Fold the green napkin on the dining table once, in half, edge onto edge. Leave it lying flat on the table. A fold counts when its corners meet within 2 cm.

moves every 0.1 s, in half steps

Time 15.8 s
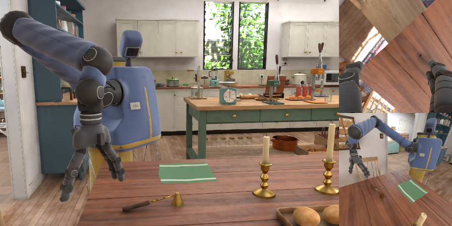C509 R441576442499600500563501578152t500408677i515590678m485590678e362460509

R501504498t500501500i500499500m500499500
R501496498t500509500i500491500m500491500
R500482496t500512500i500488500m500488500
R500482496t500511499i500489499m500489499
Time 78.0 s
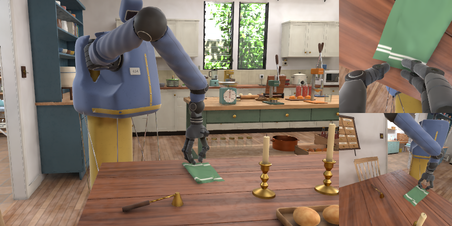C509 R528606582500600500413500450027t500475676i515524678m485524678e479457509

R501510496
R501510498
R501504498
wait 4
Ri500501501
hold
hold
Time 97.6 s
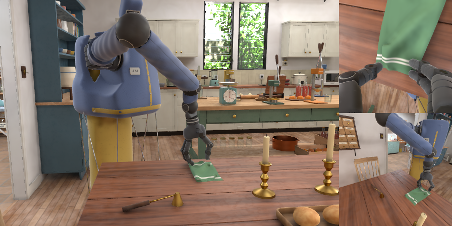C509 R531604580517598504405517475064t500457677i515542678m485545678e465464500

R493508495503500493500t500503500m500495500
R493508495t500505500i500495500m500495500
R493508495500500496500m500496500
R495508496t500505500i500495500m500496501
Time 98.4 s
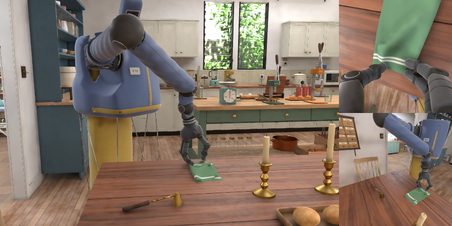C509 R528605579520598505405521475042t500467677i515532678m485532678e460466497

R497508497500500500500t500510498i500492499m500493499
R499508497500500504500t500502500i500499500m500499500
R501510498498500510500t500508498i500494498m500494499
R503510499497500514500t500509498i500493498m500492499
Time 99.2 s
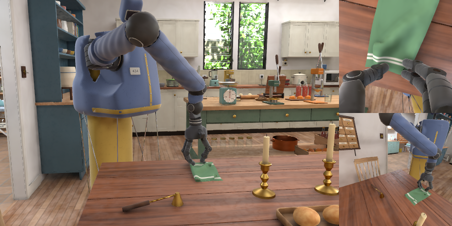C509 R529606580505600501403505475030t500473675i515526677m485525676e472463504

R503508497497500507500t500493501i500509501m500510502
R503508499499500504500t500495500i500509501m500511502
R503508499t500494500i500511501m500513502
R505508498t500494500i500510501m500513502
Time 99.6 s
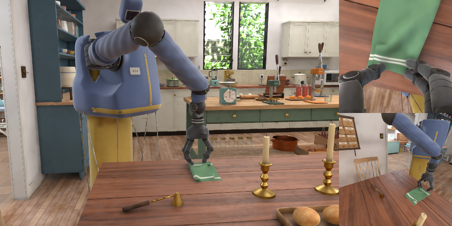C509 R530606580500600500403500475045t500465676i515534677m485532677e476462506

R503508497t500493500i500510501m500513502
R503508497i500510501m500514502
R503508497m500512501
R505508498t500497500i500508500m500513501
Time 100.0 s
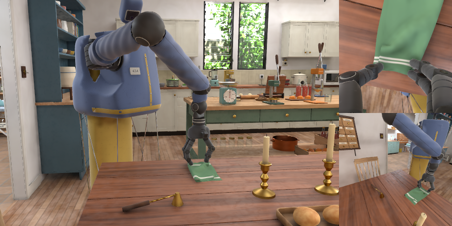C509 R531606580500600500403500475062t500459676i515544678m485542678e477462507

Ri500505500
R504508500t500496501i500506500m500510501
R504508500i500503500
R504508500t500495500i500504500m500508500
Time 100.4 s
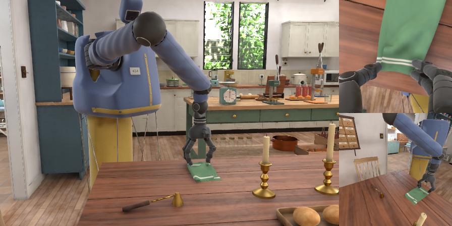C509 R532606580500600500403500476072t500455677i515550678m485550678e478462508

R503508499t500497500i500499500m500506500
R503508499t500496500
R505508498t500498500i500497500
Rm500502501
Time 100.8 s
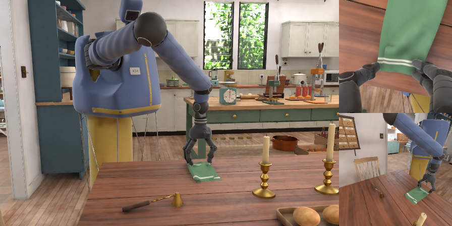C509 R533606581500600500403499475078t500451677i515550678m485554678e479462508

Ri500497500m500500501
Rm500498501
Rm500497501
Rm500496501
Rm500495501
Rm500494500
R501502498500500500500i500500499m500493500
R501498498501500498500i500501500m500492500
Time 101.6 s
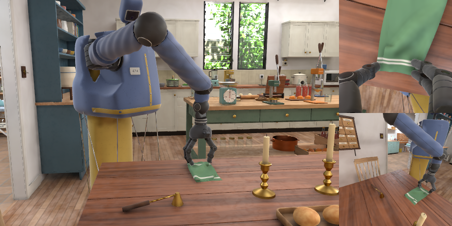C509 R533606581499600500403499475076t500451677i515548678m485552678e479462508

R501490496501502496500t500503500i500497500m500496500
R500480494501510496500i500497500
R501474487501522498500t500510498i500492499m500494499
R500470468501538498500t500504500i500497500m500496500
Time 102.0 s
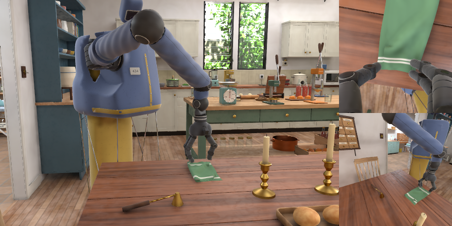C509 R533601580500600500401500484067t500455676i515544678m485545678e476460507

R499470448501550498500t500499500i500501500m500499500
R498476435501556498500e451482476
R500486429502556501500i500502500m500502500e453486477
R500494429502556501500e458492481
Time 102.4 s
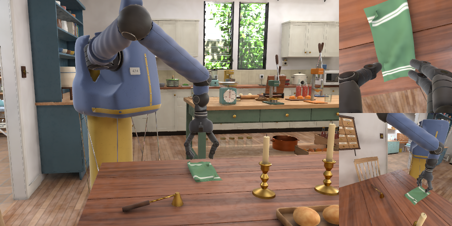C509 R533596569502600500402502519067t500455676i515544678m485543678e464457500

R500498429500556500500
R500504435500550500500
R499508444500542500500
R500512457500532500500
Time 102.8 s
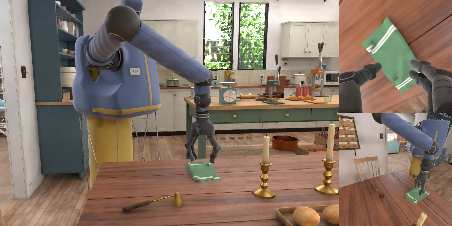C509 R532595553501600500419501559068t500454676i515544678m485544678e455459496

R500512474500522500500
R501510487
hold
R501504498500500500500
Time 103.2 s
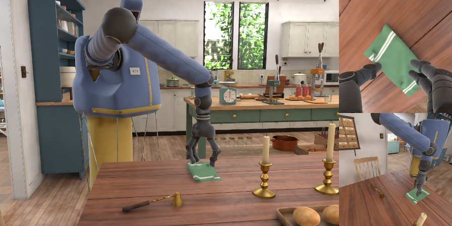C509 R532597550501600500425501566068t500454676i515544678m485544678e454461495

hold
R498506495t500504500i500496500m500496500
R490516483500496500500t500505500i500495500m500495500
R482526474500492500500t500505500m500495500
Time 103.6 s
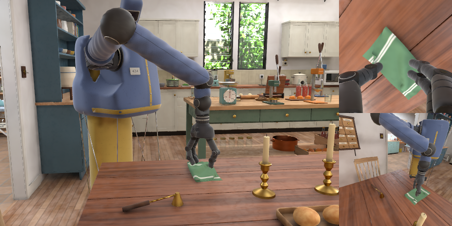C509 R531598548501600500424501565061t500458676i515541678m485541678e452461495

R485532477500492500500t500501500i500500501m500499500e494504498
R493532484500492500500t500506499i500496499m500495499
R501526492t500502500i500497500m500498500
R507522494t500506499i500495499m500495499
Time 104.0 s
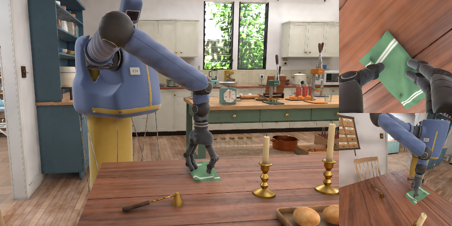C509 R530604545501600500421501562053t500462676i515538678m485538678e451464494

R506514496t500499501i500499501m500500501
hold
hold
Rt500499500
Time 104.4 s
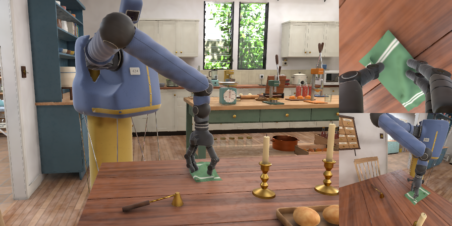C509 R530605545501600500421501562054t500461677i515537678m485538679e452465494

hold
R501508496
R501510496
R501512498
R501512498
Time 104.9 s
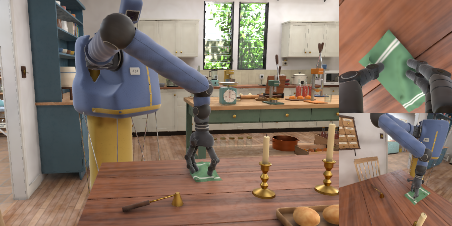C509 R530606545501600500421501562054t500461677i515537678m485538679e452466494

R499510497
R499504497
hold
R501504498
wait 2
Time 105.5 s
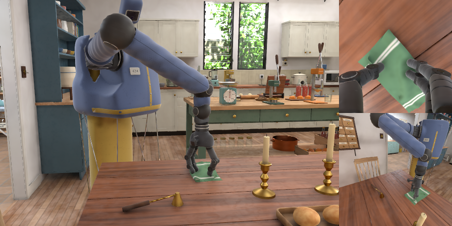C509 R530606545501600500421501562054t500461677i515537678m485537678e452466494

hold
R501506498m500500499
R501508498i500501499
R499510497
Ri500501500
hold
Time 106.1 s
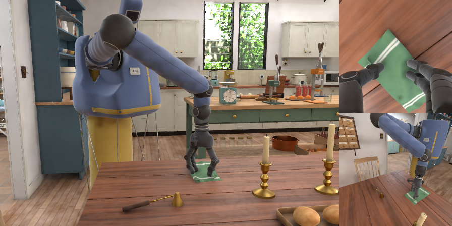C509 R530606545501600500421500562054t500461677i515537677m485537677e452466494

R501508498500500500500m500501501
hold
Ri500502501
Rm500501501
Ri500502501
R501508496500500500500
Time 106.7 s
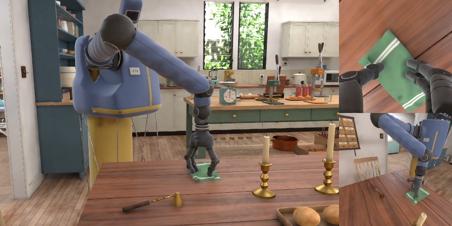C509 R530606545500600500421500561054t500461677i515537678m485537678e453466494

Ri500502501
R501510498500502500500i500502501
Rm500501501
hold
hold
Rm500502501
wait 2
Rt500498500i500505501m500505501
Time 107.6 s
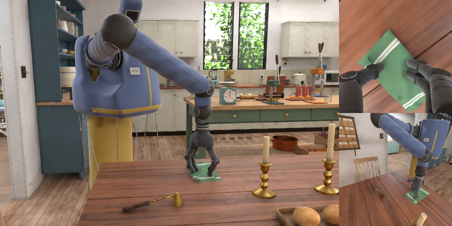C509 R530606545499600501421499562054t500461677i515537678m485537678e453466494

R502508494i500506501
R504510495t500495500i500509501m500508501
R504510495m500508500
R502510494t500496500i500509500m500509500
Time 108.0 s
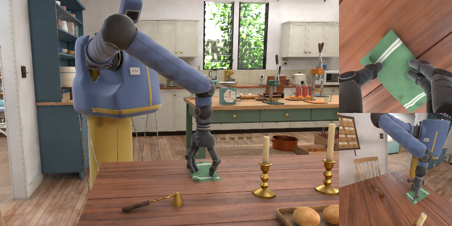C509 R531606544499600501421499562064t500456677i515542678m485543678e453466494

R502510494i500508500m500508500
R502508494t500496500i500510500m500508500
R504508495t500497500m500507500
R504510495t500496500i500508500m500508500
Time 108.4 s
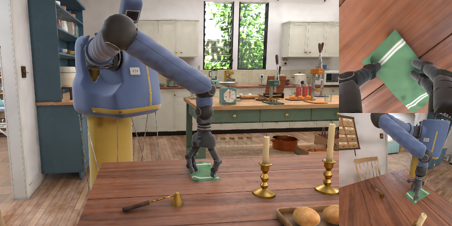C509 R532606544499600501422499562074t500453677i515550678m485549678e453466494

R504510495t500497500
hold
Rt500498500m500502501
Rt500501500m500502500
Rt500504499i500497500m500497500
